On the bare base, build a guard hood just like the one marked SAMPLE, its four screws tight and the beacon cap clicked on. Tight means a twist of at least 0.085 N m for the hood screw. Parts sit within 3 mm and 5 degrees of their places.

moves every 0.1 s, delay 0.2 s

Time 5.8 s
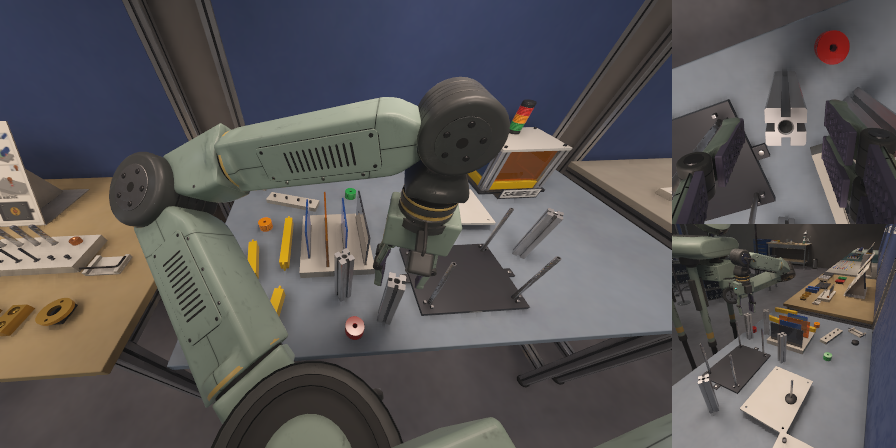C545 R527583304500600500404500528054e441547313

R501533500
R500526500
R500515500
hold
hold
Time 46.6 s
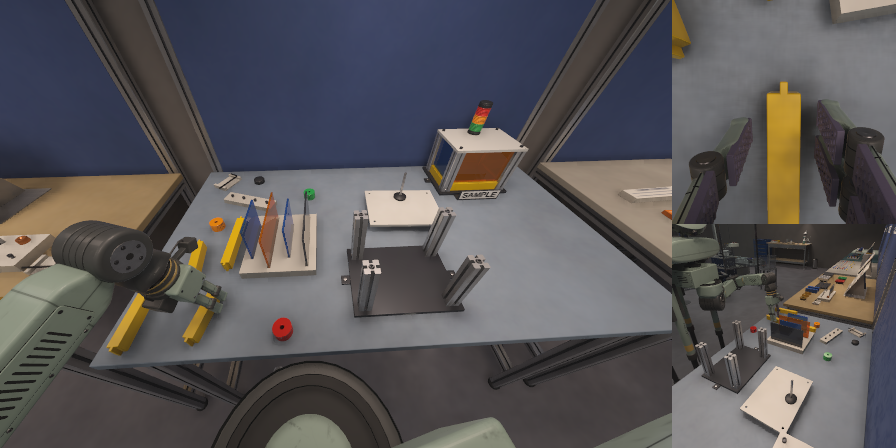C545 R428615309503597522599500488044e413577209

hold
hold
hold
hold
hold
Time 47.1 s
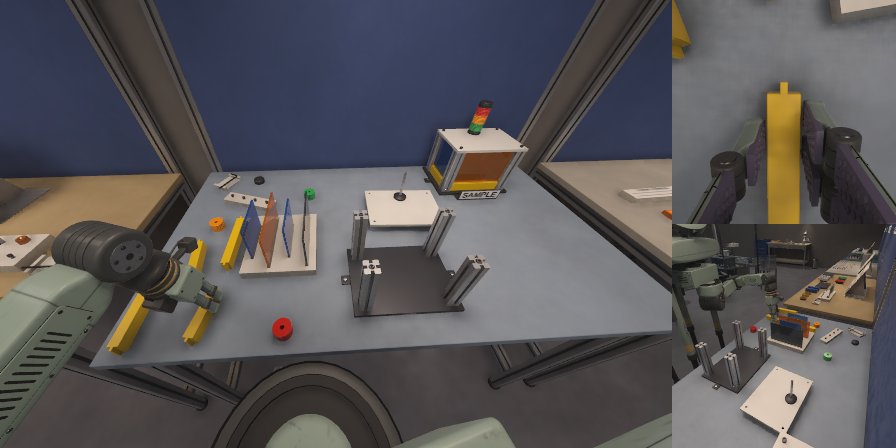C545 R428615309503597522599500488022e413577209

hold
R500497500
R500487500
R500477500
R501473500
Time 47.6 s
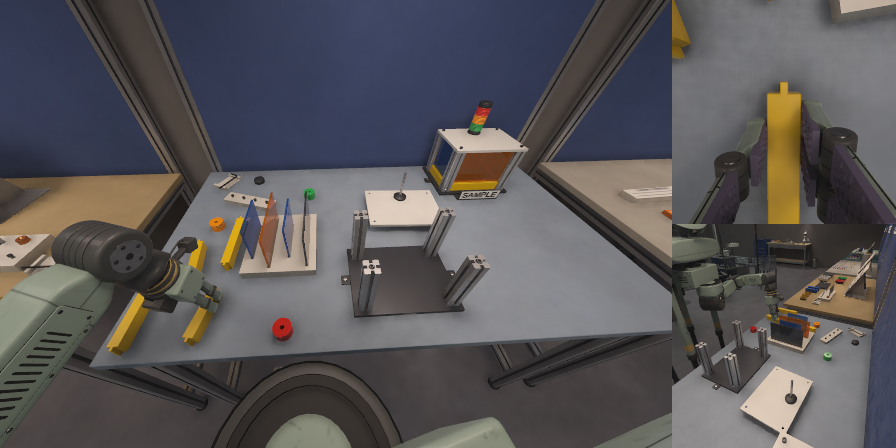C545 R428615309503597522599500488022e413577209

R501476499
R500485499
hold
hold
hold
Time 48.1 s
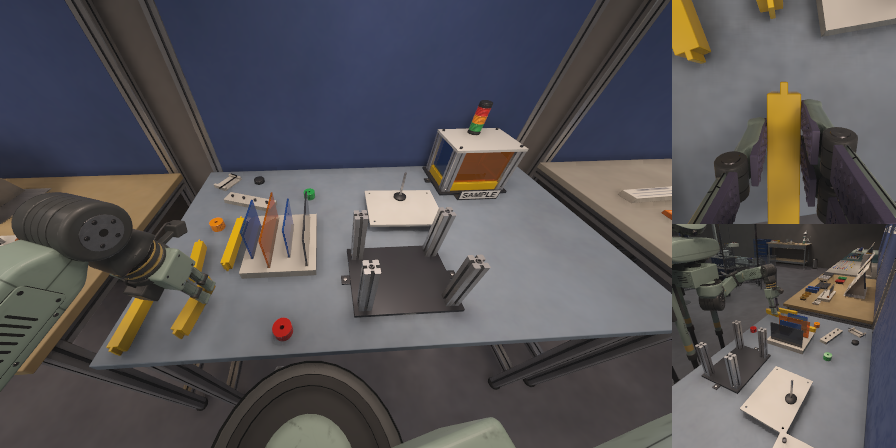C545 R428604309502597522599500488022e413571210

hold
R516491505500499500500
R534480510500498500500
R548472514500497501500
R552470515500497500500
R554468515500497499500
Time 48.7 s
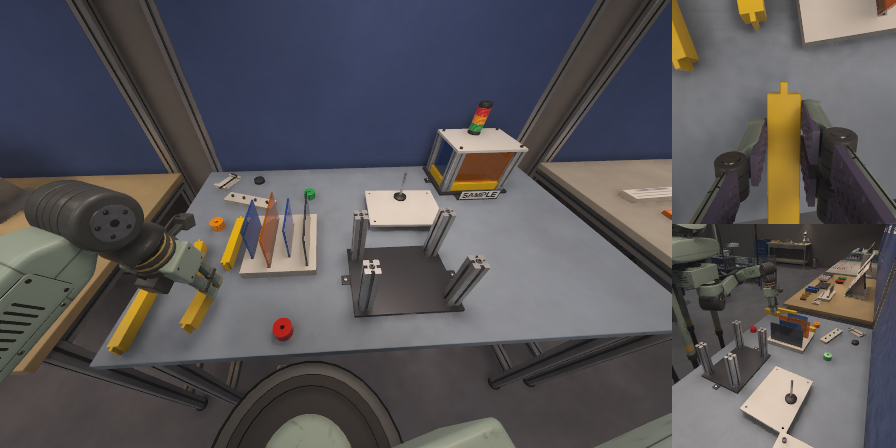C545 R435600311502597522599500490022e412566214

R555468515500497499500
R557470515500497500500
R557474516500497499500e506469554
R558477517500497499500e504483567
R558481518500497499500e508488575
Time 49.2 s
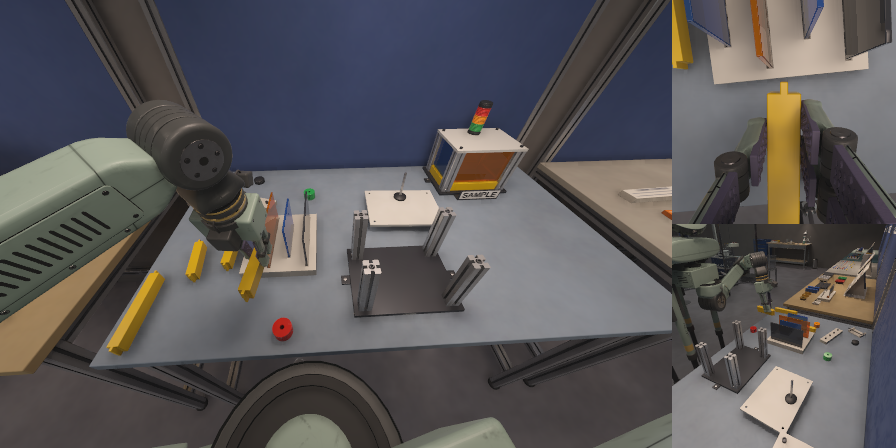C545 R464583319499597522600502496022e412544234

R559484518500496500500e515491580
R561486518500496500500e523493581
R560488517500497500500e532493575
R558490515500497500500e536492565
R542498511e528494542
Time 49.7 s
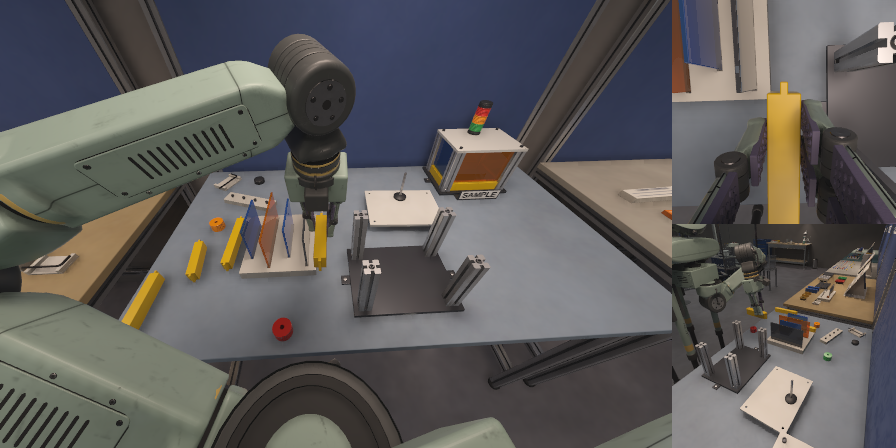C545 R495573328498598522600501503022e419536274

R525506507501499499500e515502526
R510506503e504507513
hold
hold
hold
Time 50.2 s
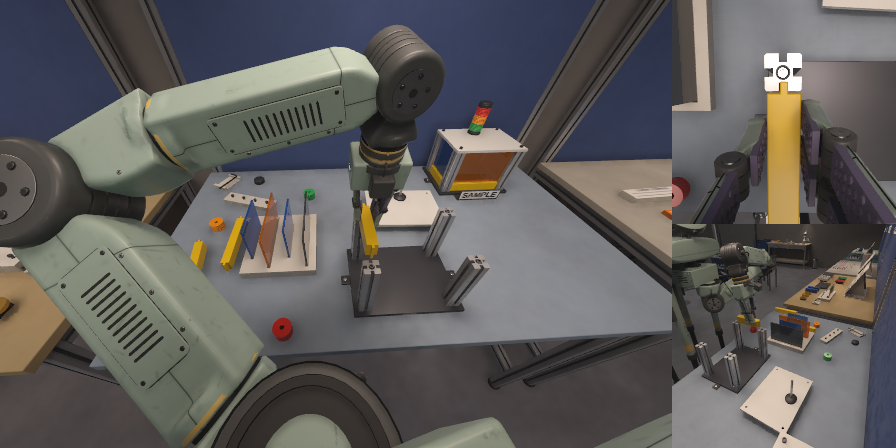C545 R515573333498597522600501506022e432535295

R499503499501500500500
R498507498503500500500
R498508498
R499505498
R500503498500500500500
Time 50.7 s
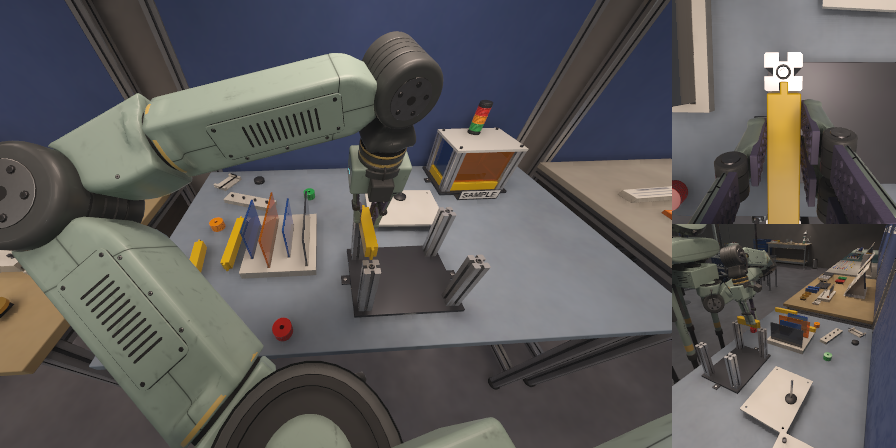C545 R514575333498597524600501506022e431536295

R500502498
R500503499498500500500
R500504501496500500500
R500503501496500500500
hold
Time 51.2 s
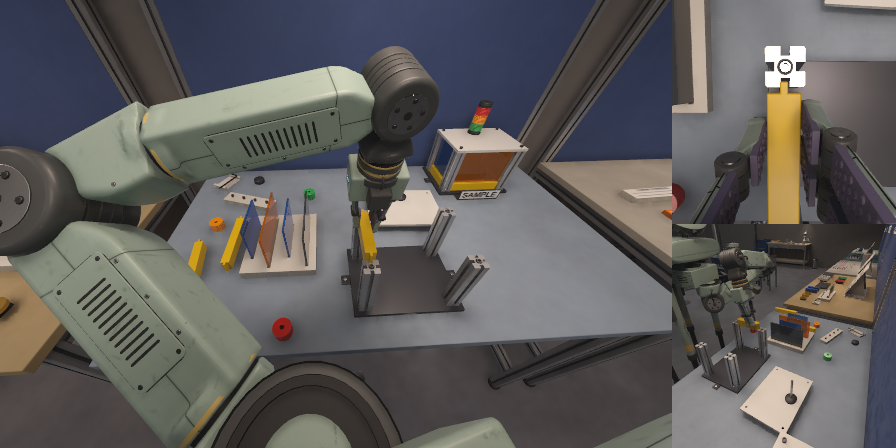C545 R514577332498597524600501506022e430536294

hold
R499515501
R499531501
R499541501501500500500
R499544501
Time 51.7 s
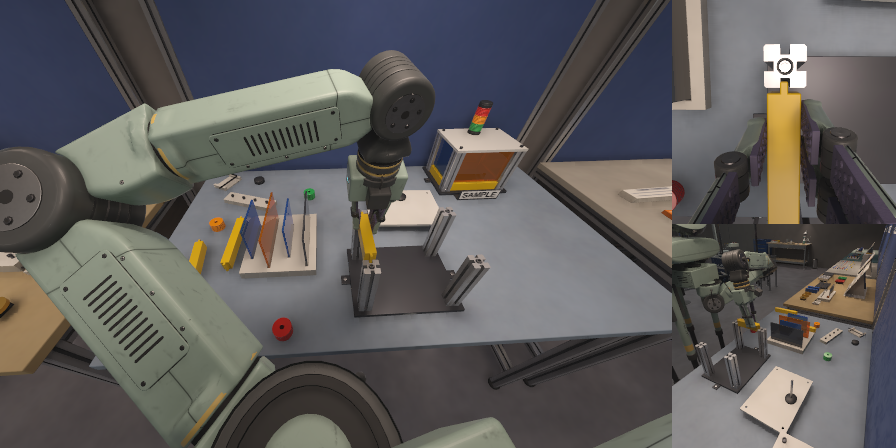C545 R514580333498598521600501506022e430538296

R499545500e494519506
R499542499
R499537499
R500530500
R500523500
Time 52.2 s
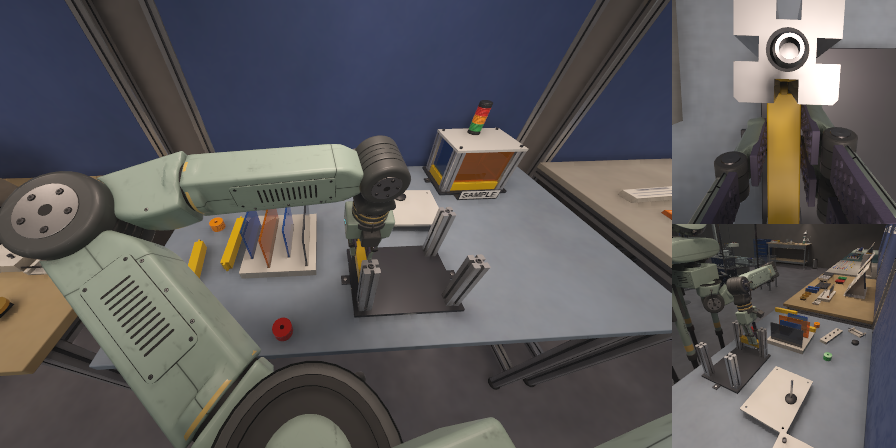C545 R514603333498598522600500506022e427546298

R500517500500500500515
R499510499500500500512
hold
R500501500
hold
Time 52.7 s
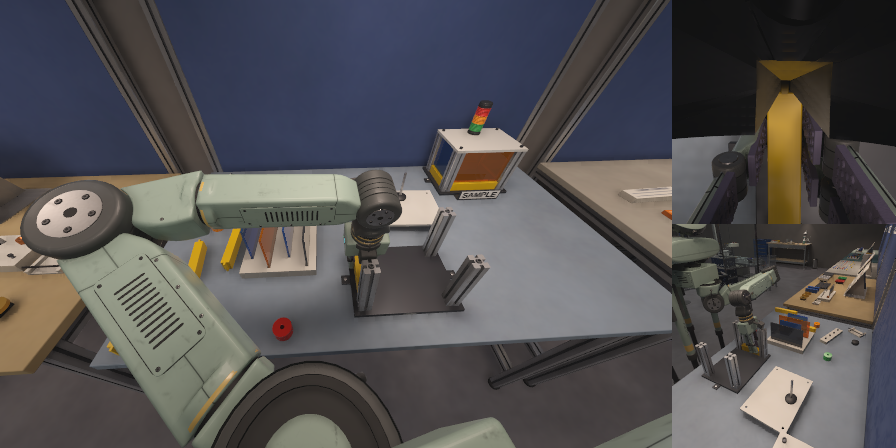C545 R514614333498598522600500506024e427550300

hold
R500483500
R500465499
R500453500
R501449501e504483495
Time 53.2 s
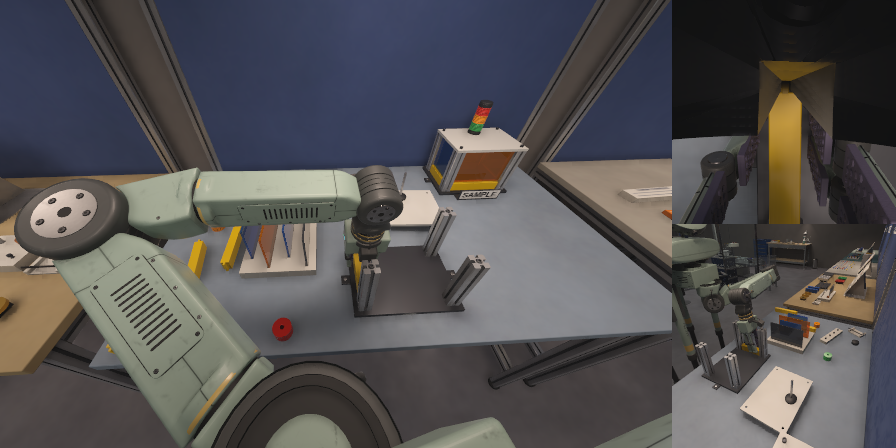C545 R513612333498598522600501506034e427549299

R502449501e506483497
R501449501500500500510e507482496
R491455503e501489492
R479464506e493497487
R462480510499500500500
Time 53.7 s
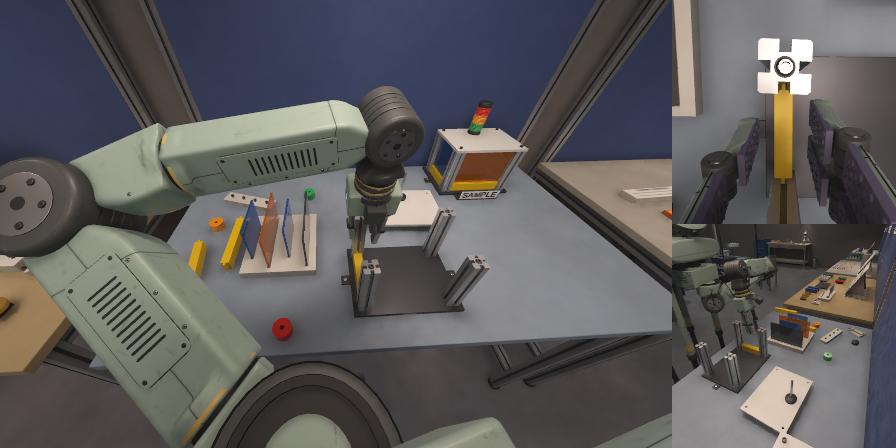C545 R514586333498597522600500506034e429540296

R448493513
R440500516499500500500
R439500517e478515466
R441500517499500501500e483506465
R441500516499499501500e487504468
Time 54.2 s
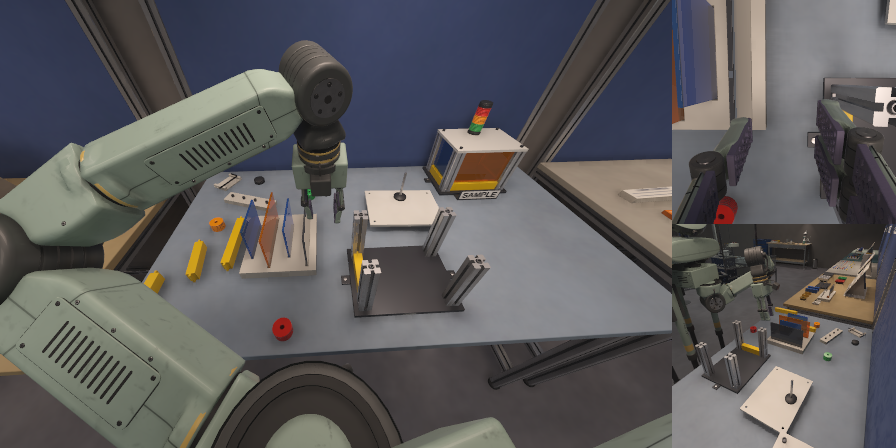C545 R489576340499598521600499506044e419546284

R442500516e491498469
R442500517e493499474
R441499516499500501500
R440500517
R439502517499500500500e497504491
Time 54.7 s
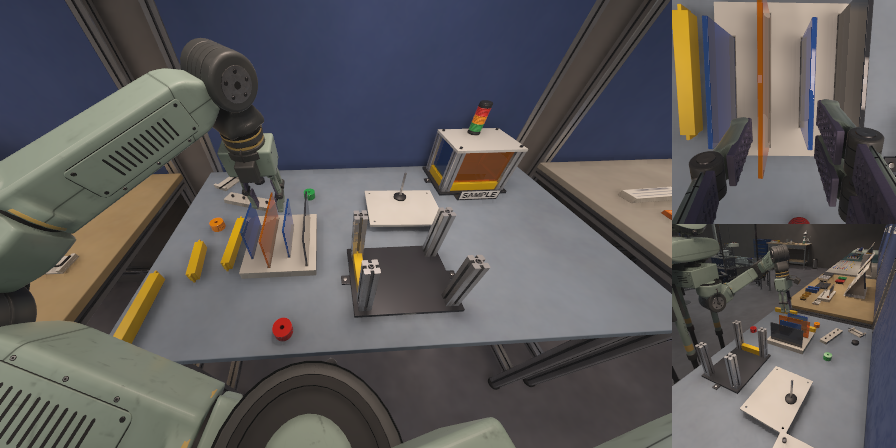C545 R458577348499598519600500506044e412549268

R442506516e499496489
R451520512e497504491
R461536510500499501500
R478550506
R491556503
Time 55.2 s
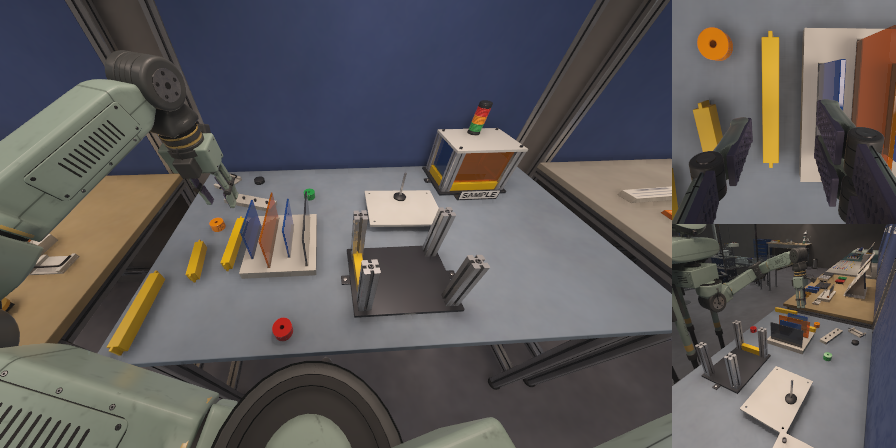C545 R429582356500598517600499506044e410551263

R499550500
R501539500
R501521500
hold
hold
